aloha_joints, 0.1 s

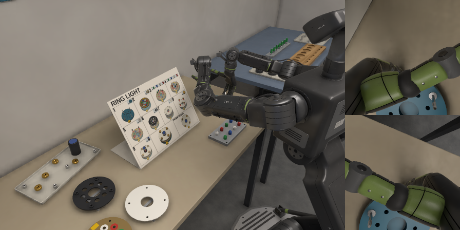R joints 72 11 -58 59 64 -98 130, 597 -37 895, 1 68 -73, 0 -73 -68, 80, tips 123 11 37, 21 105 124, 3 106 125, -13 107 122, -29 103 103. L joints 71 11 -56 59 62 -100 130, 596 43 895, 0 -68 -73, 0 -73 68, 81, tips 123 -11 37, 21 -106 124, -1 -108 124, -14 -107 121, -29 -103 103. Torso joints 388. Base. Camera -374 876 1614, 71 -44 -55, -54 -84 -2
[1.233, 0.193, -0.984, 1.037, 1.082, -1.743, 2.264, 0.84, 0.123, -0.011, 0.037, 0.021, -0.106, 0.124, -0.001, -0.108, 0.124, -0.014, -0.107, 0.121, -0.029, -0.103, 0.103, 1.250, 0.190, -1.020, 1.025, 1.113, -1.715, 2.274, 0.83, 0.123, 0.011, 0.037, 0.021, 0.105, 0.124, 0.003, 0.106, 0.125, -0.013, 0.107, 0.122, -0.029, 0.103, 0.103, 0.388, 0.000, 0.000, 0.000]

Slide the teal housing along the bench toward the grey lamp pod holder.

[1.199, 0.229, -0.968, 1.138, 1.096, -1.762, 2.312, 0.69, 0.123, -0.011, 0.037, 0.021, -0.106, 0.124, 0.004, -0.097, 0.128, -0.011, -0.099, 0.122, -0.028, -0.105, 0.102, 1.222, 0.205, -1.010, 1.110, 1.122, -1.729, 2.330, 0.68, 0.123, 0.011, 0.037, 0.021, 0.105, 0.124, 0.004, 0.095, 0.127, -0.011, 0.106, 0.121, -0.028, 0.104, 0.102, 0.388, 0.000, 0.000, 0.000]
